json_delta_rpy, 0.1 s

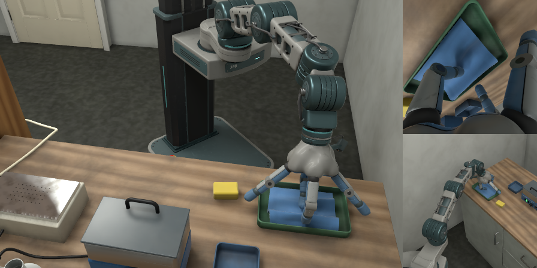R 791 -293 840, 27 -25 -93, 67 -64 37, 42, tips 0 -30 157, 124 0 139, 0 31 157, -124 0 138. Camera 1119 -778 1508, -64 42 -64, 56 83 -1

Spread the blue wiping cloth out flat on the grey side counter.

{"arm": {"position": {"x": -0.5, "y": 0.0, "z": -2.8}}}
